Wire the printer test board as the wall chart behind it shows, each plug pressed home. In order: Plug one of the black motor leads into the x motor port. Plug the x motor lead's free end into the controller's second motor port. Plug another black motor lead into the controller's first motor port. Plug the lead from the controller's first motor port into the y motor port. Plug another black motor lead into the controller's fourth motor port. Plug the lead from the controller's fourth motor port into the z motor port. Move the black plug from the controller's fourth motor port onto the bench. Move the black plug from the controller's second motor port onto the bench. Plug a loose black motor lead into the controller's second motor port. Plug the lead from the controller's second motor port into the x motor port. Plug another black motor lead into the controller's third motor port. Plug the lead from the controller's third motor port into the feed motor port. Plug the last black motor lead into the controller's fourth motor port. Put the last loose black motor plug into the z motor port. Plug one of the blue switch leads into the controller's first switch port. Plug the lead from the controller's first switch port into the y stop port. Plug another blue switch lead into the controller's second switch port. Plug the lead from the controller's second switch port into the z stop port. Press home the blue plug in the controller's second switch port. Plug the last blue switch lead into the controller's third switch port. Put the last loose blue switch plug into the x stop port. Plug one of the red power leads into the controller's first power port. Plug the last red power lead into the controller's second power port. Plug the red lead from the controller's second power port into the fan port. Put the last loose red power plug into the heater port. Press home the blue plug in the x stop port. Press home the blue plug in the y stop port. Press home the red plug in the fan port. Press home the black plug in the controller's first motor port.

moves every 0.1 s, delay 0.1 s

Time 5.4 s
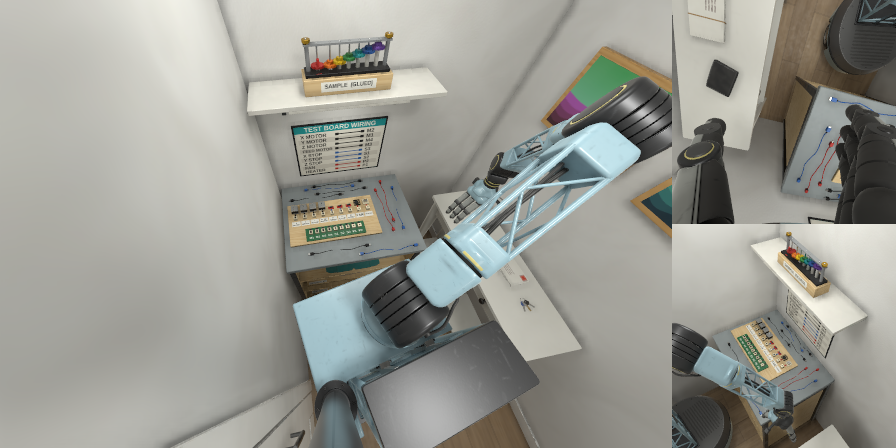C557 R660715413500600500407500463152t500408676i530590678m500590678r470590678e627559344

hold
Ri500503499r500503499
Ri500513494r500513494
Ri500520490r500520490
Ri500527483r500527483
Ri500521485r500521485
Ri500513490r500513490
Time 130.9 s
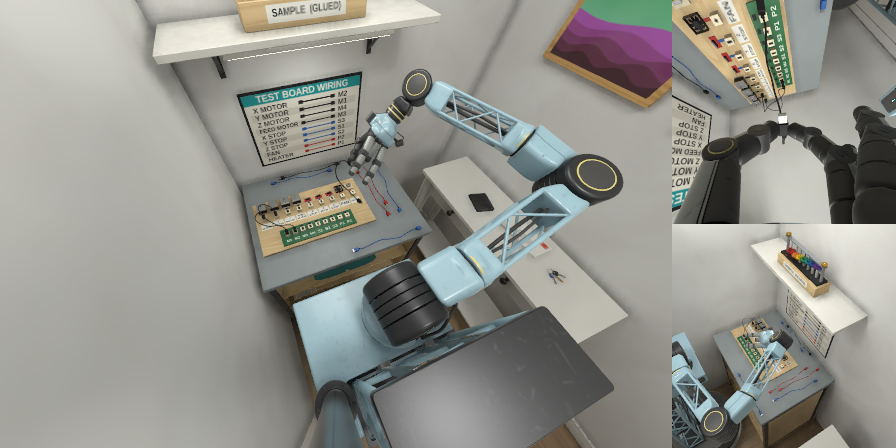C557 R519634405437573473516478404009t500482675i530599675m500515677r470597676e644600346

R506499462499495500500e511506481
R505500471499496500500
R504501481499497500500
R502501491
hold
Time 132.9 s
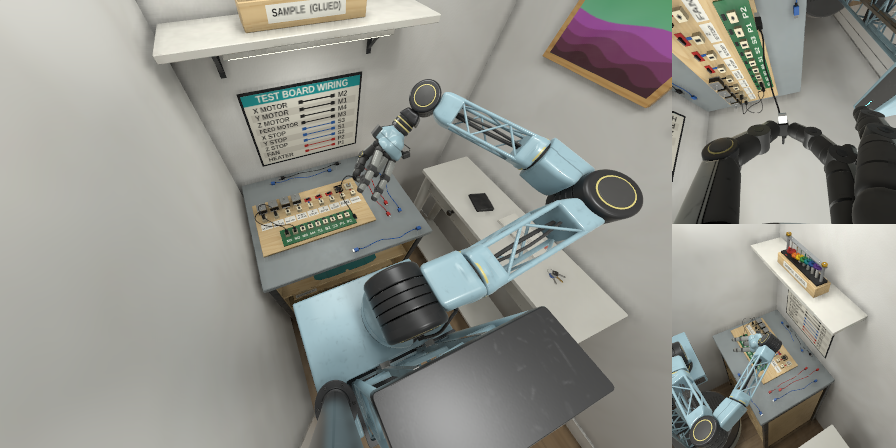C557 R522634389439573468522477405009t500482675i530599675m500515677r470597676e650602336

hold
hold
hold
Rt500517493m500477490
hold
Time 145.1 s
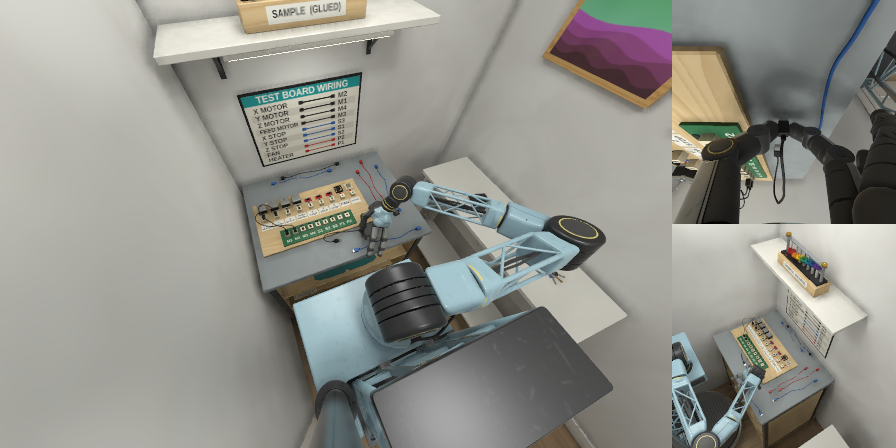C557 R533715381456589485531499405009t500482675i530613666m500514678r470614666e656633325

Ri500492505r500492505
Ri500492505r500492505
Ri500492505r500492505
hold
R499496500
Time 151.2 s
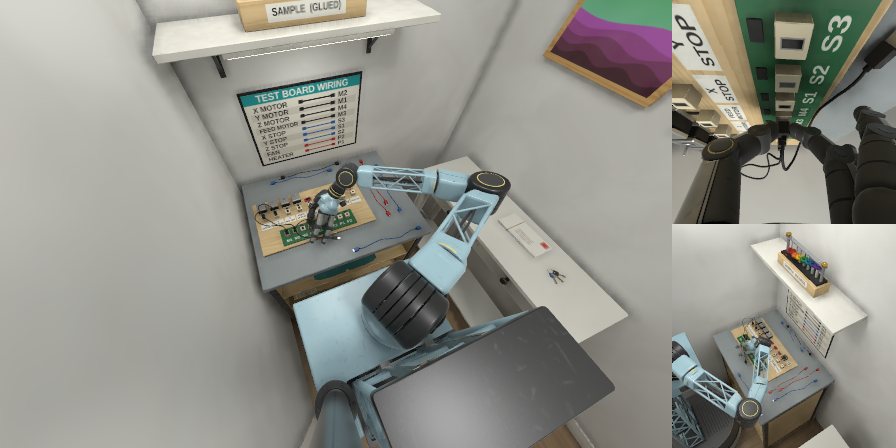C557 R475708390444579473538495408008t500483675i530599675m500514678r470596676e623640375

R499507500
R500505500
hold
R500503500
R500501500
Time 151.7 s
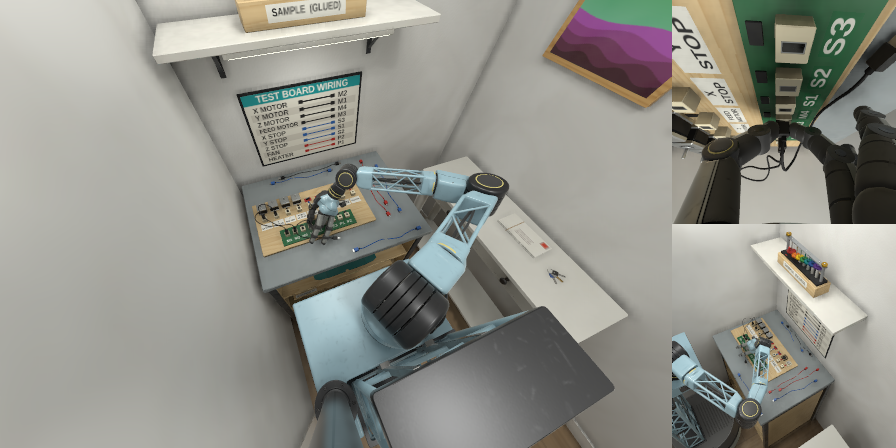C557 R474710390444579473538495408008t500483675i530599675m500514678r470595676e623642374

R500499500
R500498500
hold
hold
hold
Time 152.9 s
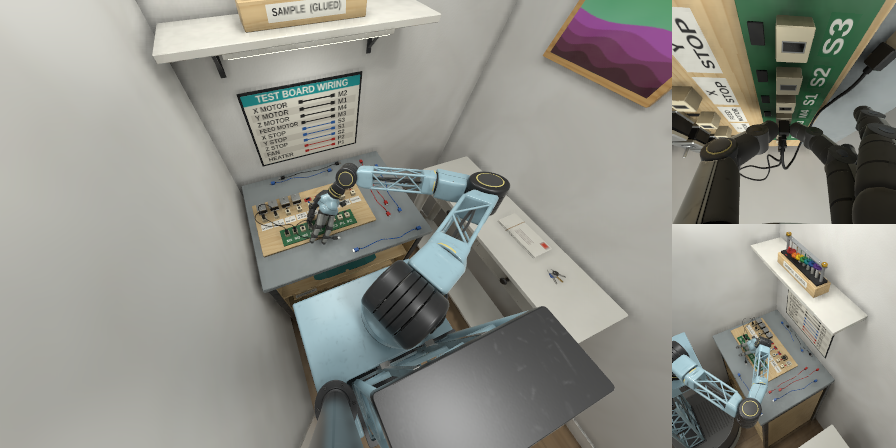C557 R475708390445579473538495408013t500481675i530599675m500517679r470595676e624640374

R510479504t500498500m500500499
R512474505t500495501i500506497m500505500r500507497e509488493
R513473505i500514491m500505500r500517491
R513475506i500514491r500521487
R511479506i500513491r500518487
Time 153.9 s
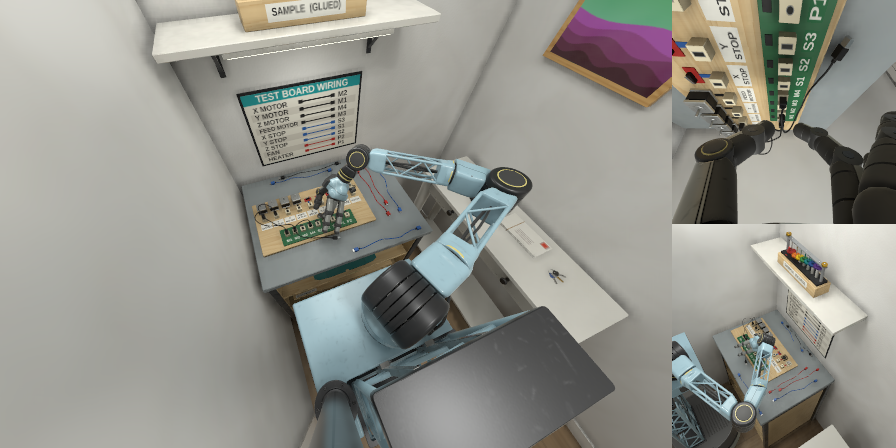C557 R484690394445579474538495407024t500475675i530624658m500523678r470623658e630631369

hold
hold
R503500499501500497500t500496500i500502498m500504500
R507500497502501494500i500502498m500505500
R510500496503501490500
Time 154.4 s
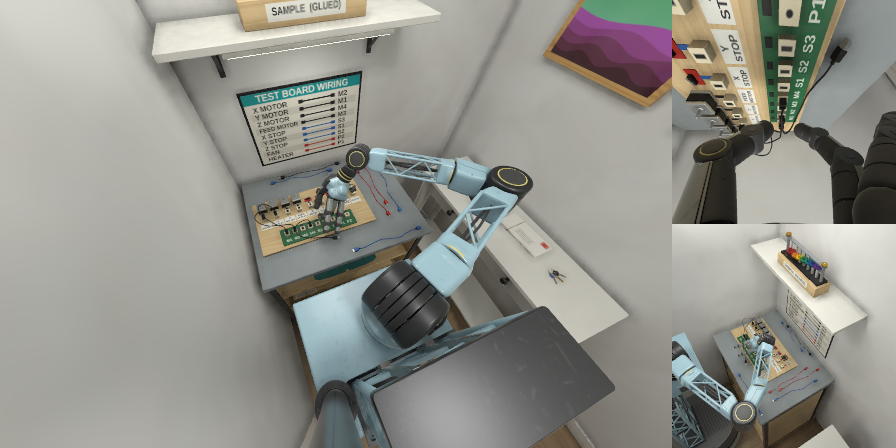C557 R485690394447581474538495407028t500473676i530623659m500525678r470625657e629630369

R512500495503502487500
R511500494504502485500i500503497e489460510
R510501494504502485500
R509502494504502485500
R509502494504502485500
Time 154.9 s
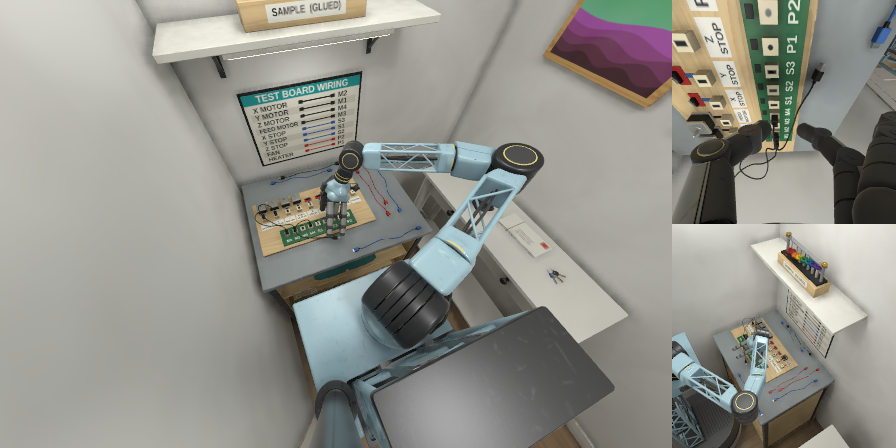C557 R491691391466592481533493406033t500471676i530623659m500528678r470625657e626613373

R509502492504502485500
R508502491504502485500e475466514
R508503491504502485500
R507503491504501485500
R506503491504501485500
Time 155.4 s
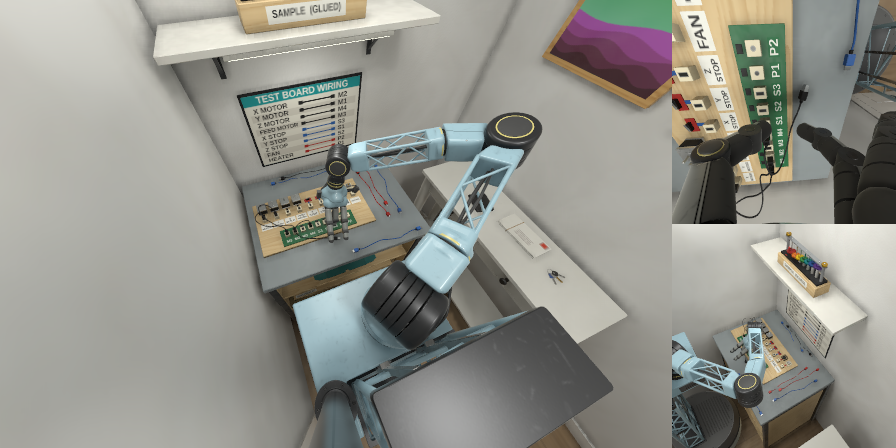C557 R496694387491599489527492404034t500471676i530623659m500528678r470625657e614595379

R504503491504502484500e462475517
R503503489504502484500
R502504487504502485500
R501505485504502485500
R500508484504502485500e451489520
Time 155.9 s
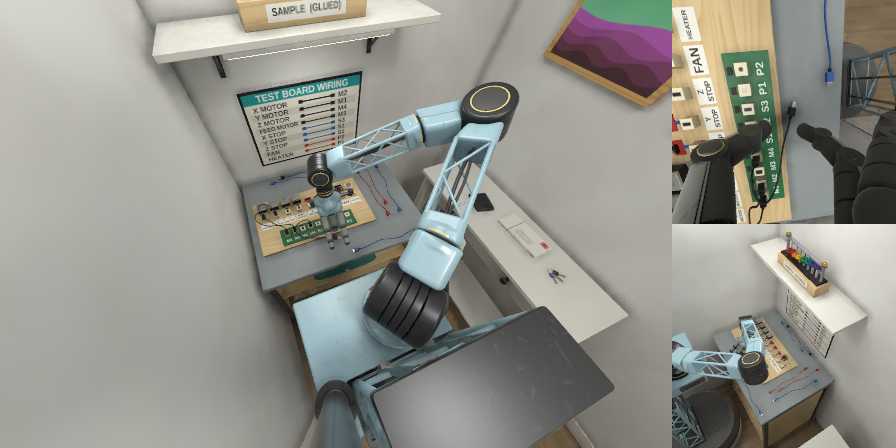C557 R499695382517599497522493403034t500471676i530623659m500528678r470625657e596581387

R499510484504502485500
R499513484504502485500
R499515487504502485500
R498516490504502485500e447510518
R498518494503501489500
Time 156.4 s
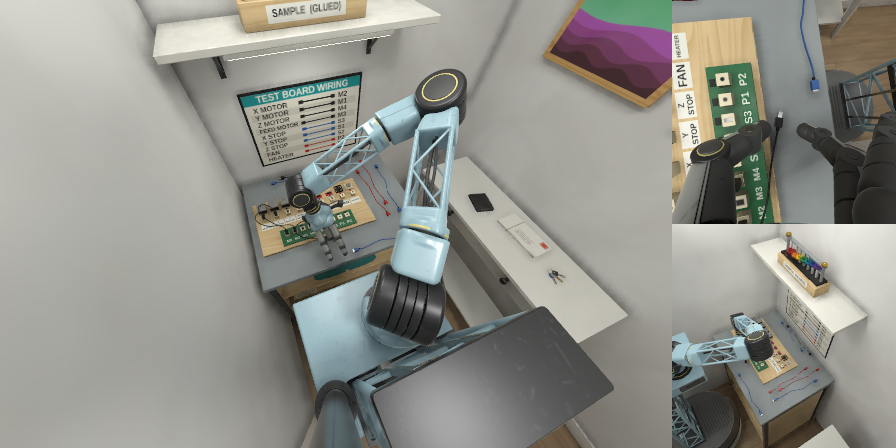C557 R499701375542591503517496401034t500471676i530623659m500528678r470625657e569578397

R499520497502501493500
R500518500
R499516500500500499500e493514506
R499510500
hold
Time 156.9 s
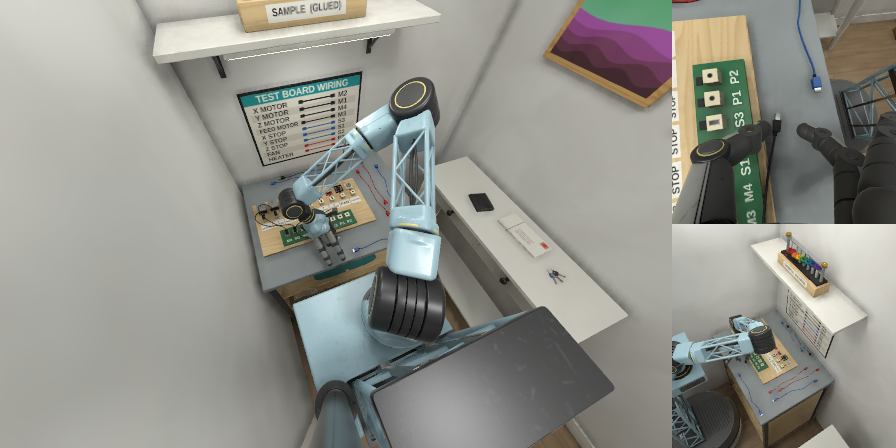C557 R499711374550586504515496401034t500471676i530623659m500528678r470625657e555587402

hold
hold
hold
R501503501
R501507501
R501508501
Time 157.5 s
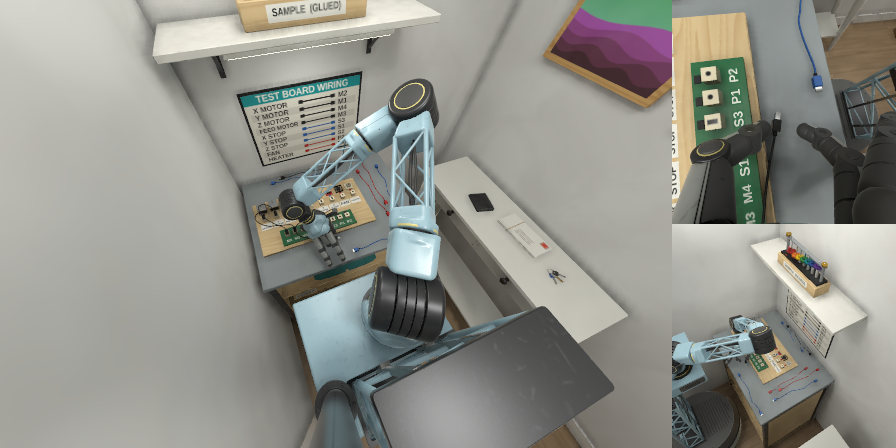C557 R499711374550587505515496401034t500471676i530623659m500528678r470625657e555587402

R501507499
R502505496
R502504493
R502503493500500499500e497506502
R501504493500500498500
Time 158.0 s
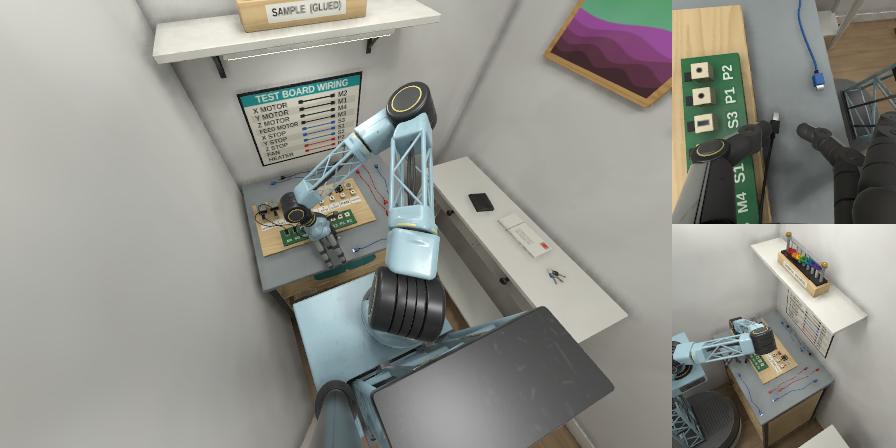C557 R500715372550586504515496401034t500471676i530623659m500528678r470625657e554589403

R501504493501500496500
R501503492501500496500
R500502491501500495500
R501502491500500495500
R501503491500500495500
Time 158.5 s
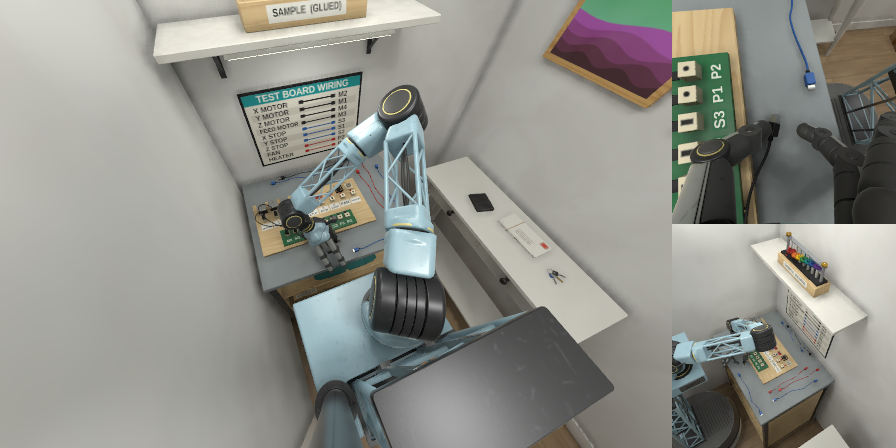C557 R501716369555583506515497401034t500471675i530623659m500528678r470625657e548591405

R502504491500500495500
R502504491500500494500t500500501e483510503
R503505492500500494500
R504505491499500494500
R505506490499500494500
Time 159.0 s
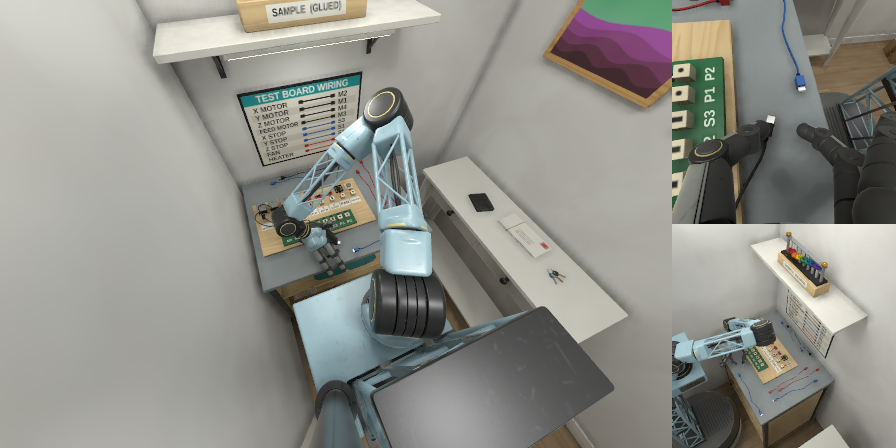C557 R501716365563577509516498401037t500467676i530623659m500528678r470625657e537594405

Rt500504500
R503506496t500505500
Rt500506500
Rt500507500
Rt500508499
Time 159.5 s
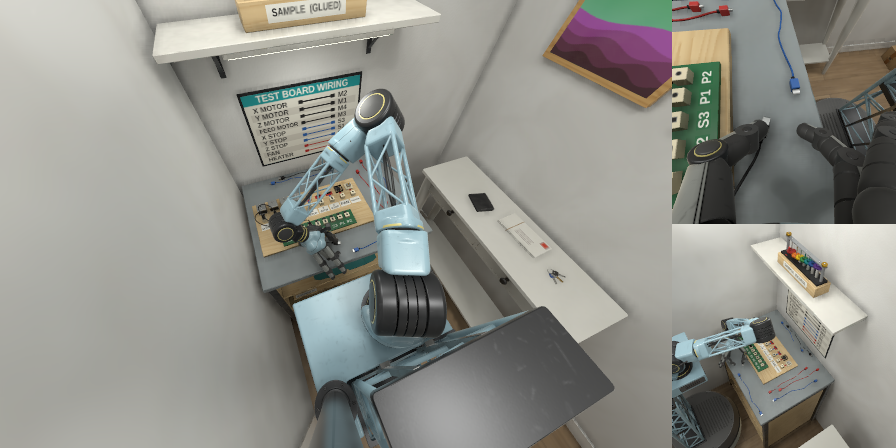C557 R501716363566574510516499401038t500466676i530622659m500528678r470625657e533594406

Rt500509499
Rt500505499i500502498m500499500
R504505497m500496499
R504504495t500512497i500499500m500485496r500497502
R505503492497499500500t500521494i500497503m500473490r500494505
R504503491497497500500t500526491i500494505m500469486r500493506
R504502490497495499500t500500501i500505496m500512504r500503497e498506502
R503501490498495499500t500490504m500523509
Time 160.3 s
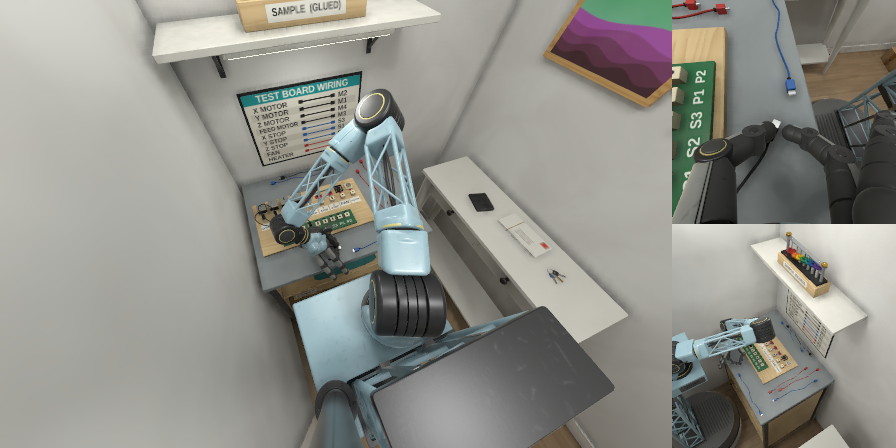C557 R503716360566575511519498402000t500483671i530617664m500502669r470619662e533595406

R503501489499495500500t500489505m500521508
R503501490499496500500t500491504i500505496
R503499493t500493503
R502496497
R500493501499502500500
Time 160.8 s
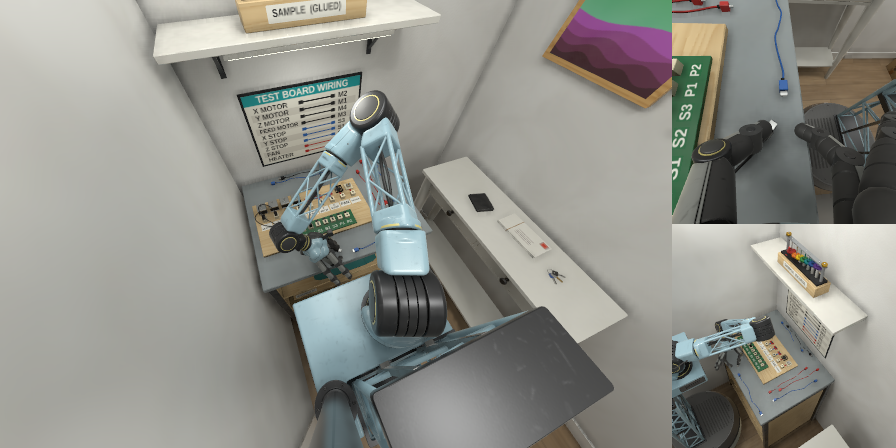C557 R504715356565574515525497403031t500471676i530624658m500525678r470624657e530595406

R498491505500504500500t500499500e510494499
R496492511500507500500t500502499
R494496515500509500500t500503499
R495499515500509500500t500503499
R497502511500507500500
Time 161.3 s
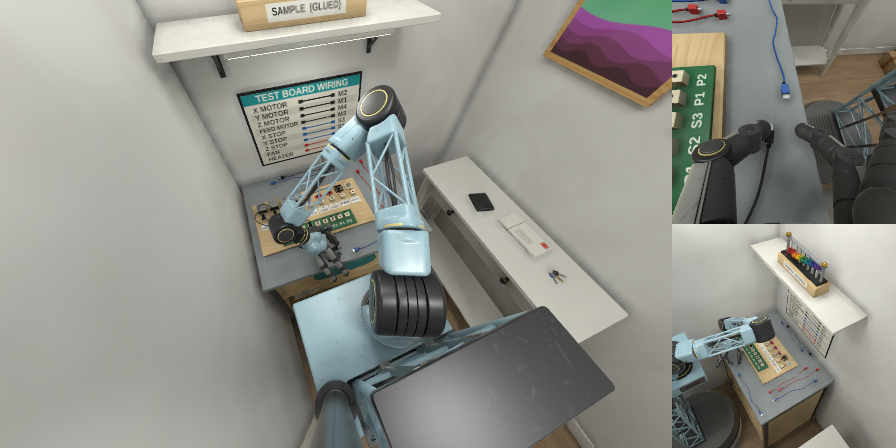C557 R502711360566575509517497401031t500470677i530625657m500525678r470624657e535592405

R499502506500504500500
R500501502
hold
hold
R499501501500500499500t500502500m500499500
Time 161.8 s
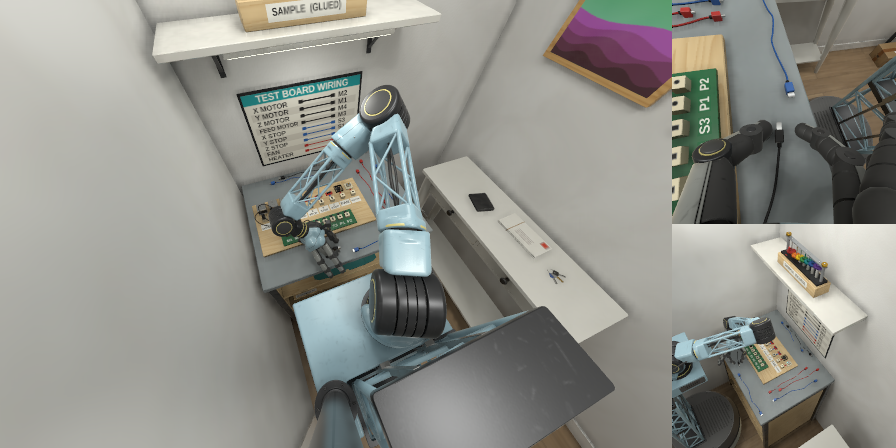C557 R501712363567575504510496401030t500472676i530625657m500525678r470624657e537592405

R497503501500499497500t500506498i500497502m500492498r500498502e490508502
R494505502501499495500t500502500i500499500m500498500r500501500
R493506502501499494500i500501499m500501500
R494506501501498494500m500503501
R496507501501498494500t500499500
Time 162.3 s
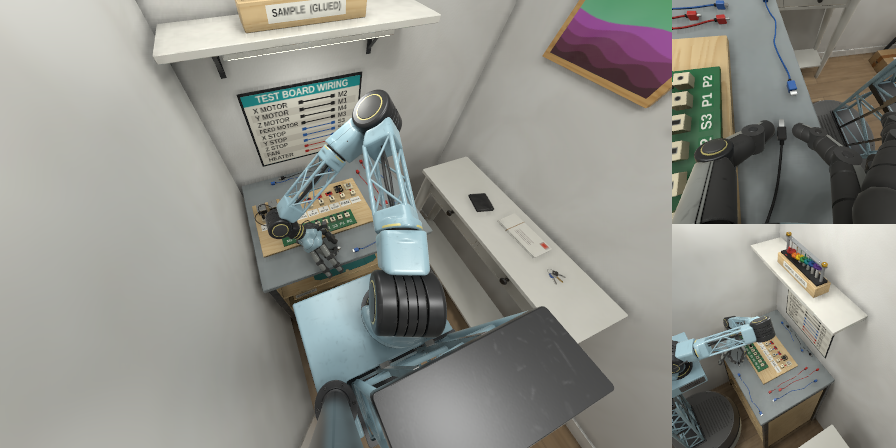C557 R500714363571570505511497401024t500475676i530623658m500522677r470625657e531595406

R498508500501499495500
R499507501501499495500
R500505500
R499504500500499498500
hold
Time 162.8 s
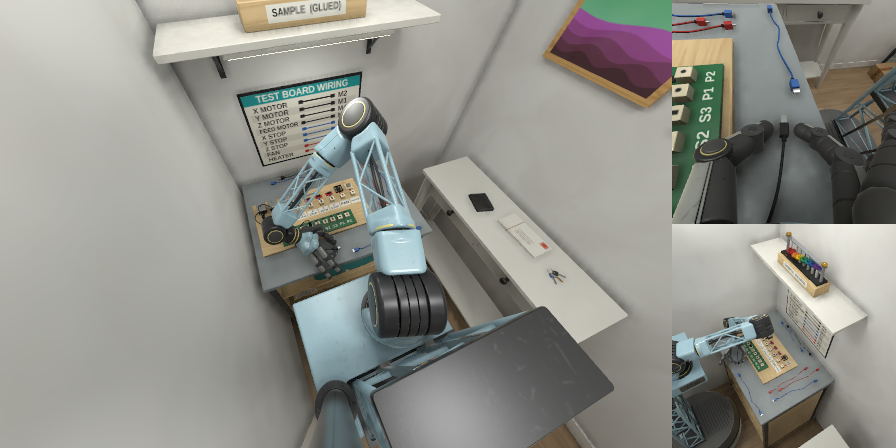C557 R499717364577564508513497401026t500474676i530625657m500524678r470625657e522600406

hold
hold
R501501500501500500500
R500503499502500499500
R500503499e496506500
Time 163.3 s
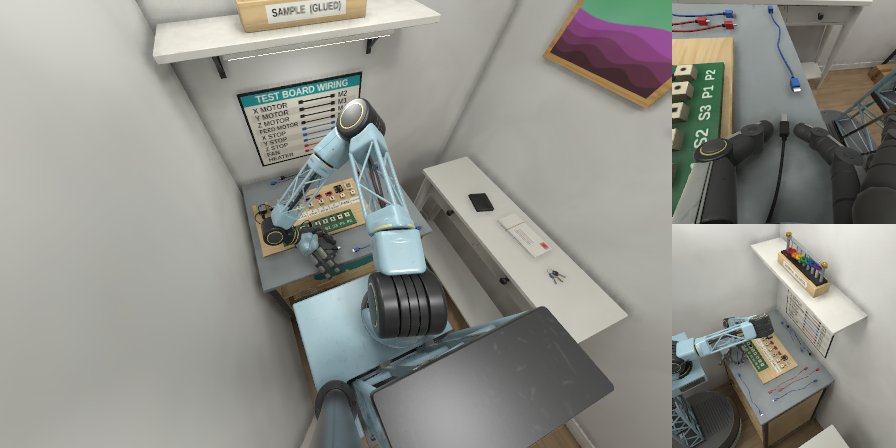C557 R498718364577563508513497401026t500474676i530625657m500524678r470625657e520601406

R499502500
hold
hold
Rt500501500m500499500
Rt500504500m500495500
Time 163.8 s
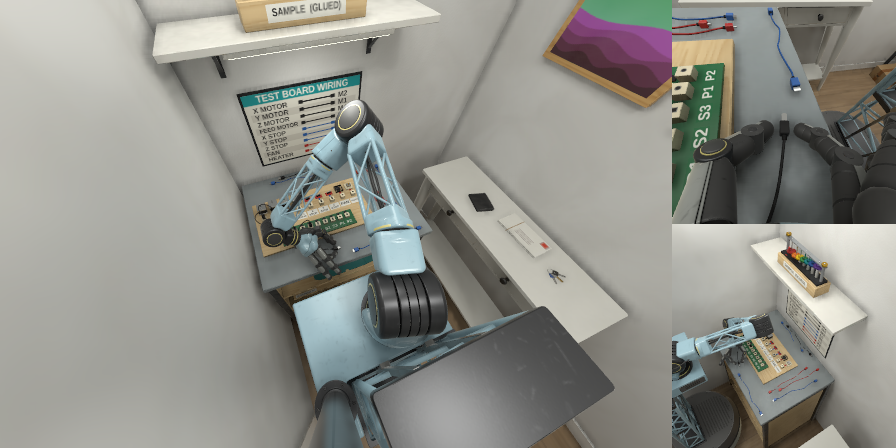C557 R498718364578562509513499401026t500474675i530625657m500524678r470625657e519602406

hold
Rt500504500m500495500
Rt500505500m500495500
Rt500505500m500495500
Rt500506500m500495500
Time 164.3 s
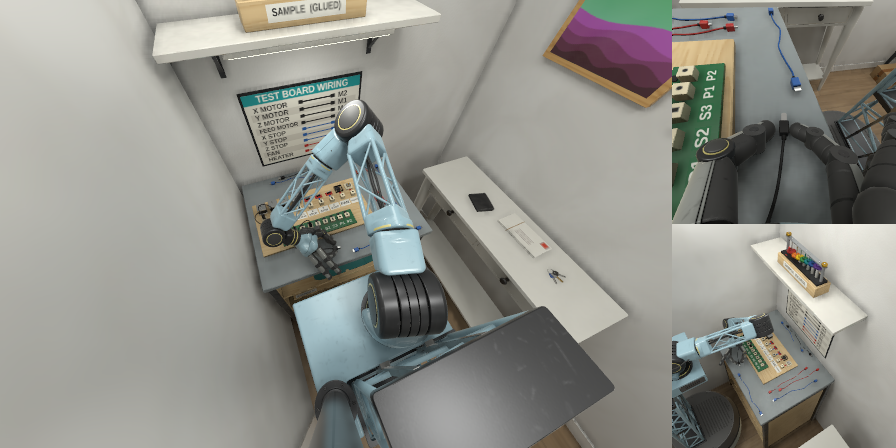C557 R498718364578562510513499401016t500477676i530625657m500516678r470625657e519602406

R501502499t500506500m500495500
Rt500506499m500495500
Rt500504499m500497499
Rt500508496i500495504m500490495r500497503
Rt500513494i500493506m500483491r500493506
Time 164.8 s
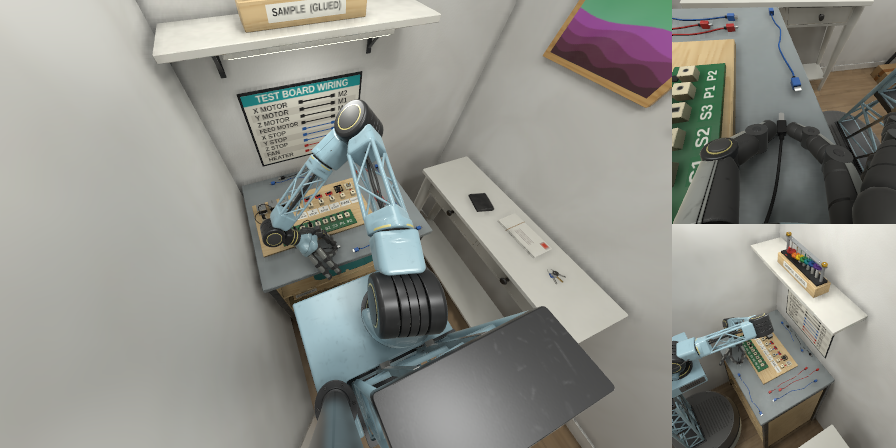C557 R498718364578562510513499401011t500479677i530625657m500513678r470625657e519601406

Rt500515494i500492506m500481491r500492507
Ri500492506r500492506
R500500499i500492506r500492506
R500492499499501501500i500492505r500492506
R500483500499503503500i500492505r500492505
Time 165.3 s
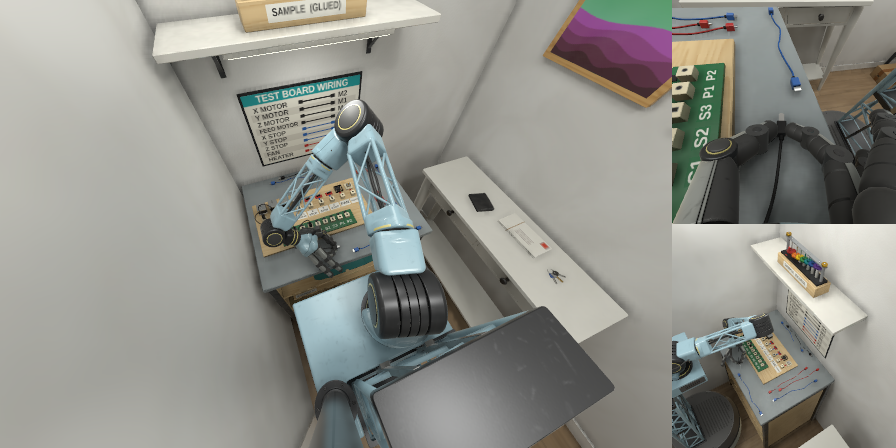C557 R498717364578562509513498401008t500480676i530611667m500512677r470612667e520600405

R499472501499505505500t500509497i500492505m500488495r500493505e524476498
R498467501499507507500t500506498i500492505m500493497r500495503
R497470501500509508500t500507498i500492504m500491497r500496502
R495475501501511509500t500508497i500491504m500489495r500499500e534475495
R494478502501512510500t500510497m500486494r500498501
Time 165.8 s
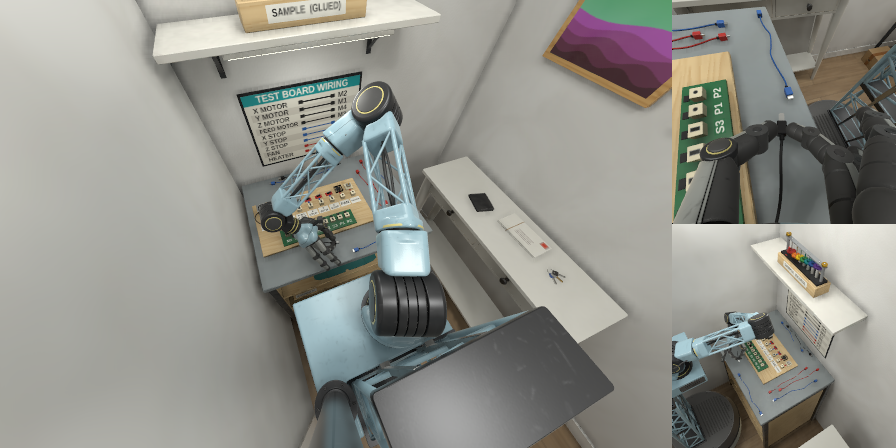C557 R497703364570572500500500400009t500480676i530598674m500513678r470604672e534587404

R494480503501512511500t500511496m500484493r500496502
R493482503502512510500t500512495m500482492e533483493
R491484503502512510500t500513495i500499501m500480491
R490486503501511510500r500497501
R490486504501511511500r500497501
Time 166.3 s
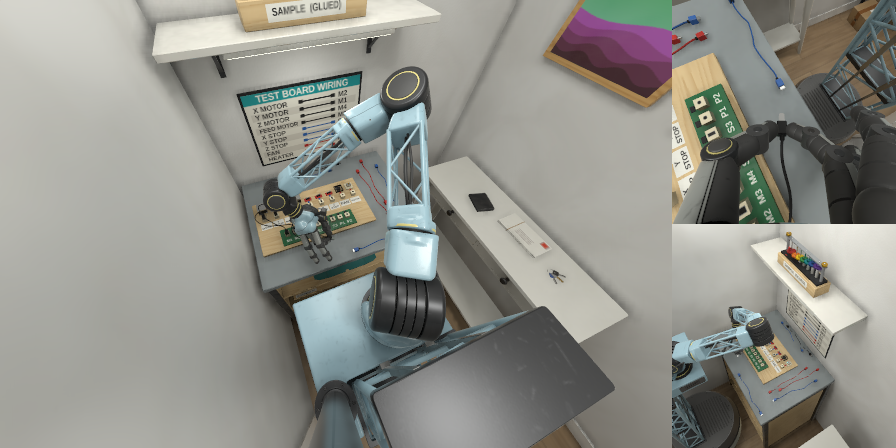C557 R492694365554584489479501402008t500481676i530595676m500512677r470599675e551578400

R490487505501512511500r500497501
R491487506501512511500r500497501e532494493
R491488506502512511500
R490489506502511510500
R489488506504511509500
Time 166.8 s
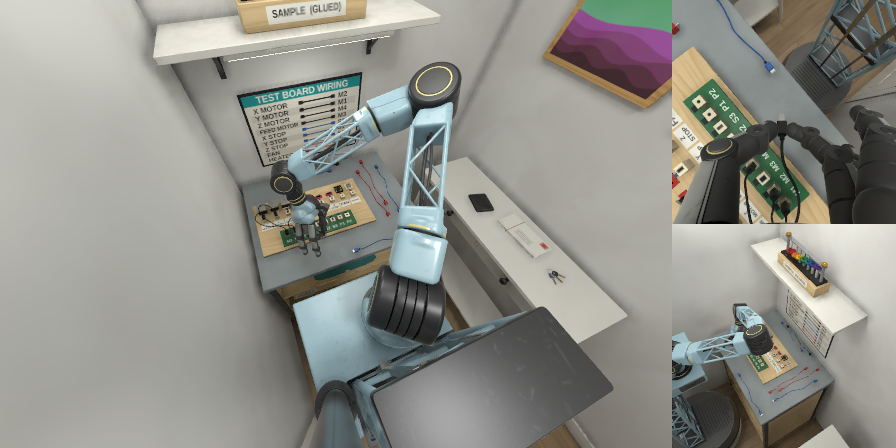C557 R487689367536592483461498408008t500481676i530594676m500512677r470595676e563575397

R488486507505512509500t500511496m500483493
R489485508506512509500t500509497m500485494r500499500e519489489
R489485508506512508500t500511496m500483492
R487486508507511508500t500512495m500481491
R485486508507511508500t500513495m500480491
